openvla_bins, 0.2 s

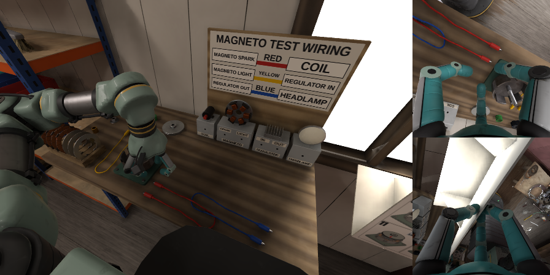R 561 82 182, 0 75 67, -40 61 -69, 0, tips 0 -11 146, 4 2 146, -5 2 145. L -146 94 505, 0 75 67, -85 35 -39, 41, tips 0 34 137, 22 -13 133, -22 -13 133. Base. Head 23 42. Camera 505, 0 -74 -67

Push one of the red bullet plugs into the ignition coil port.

150 135 120 128 128 130 61 128 128 128 128 128 128 128 128 128 128 132 131 129 125 127 53 128 125 128 127 129 128 129 129 128 128 128 128 128 128
